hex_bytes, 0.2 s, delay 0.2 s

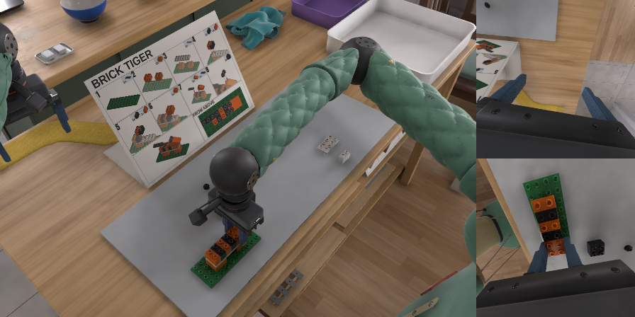R -17 772 485, 0 100 0, -74 0 67, 31. L -402 563 569, 0 100 0, -76 0 -64, 110. Camera 829, -1 74 67, 100 2 0

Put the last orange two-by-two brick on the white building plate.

7FF807804800800800957800801800800800800000
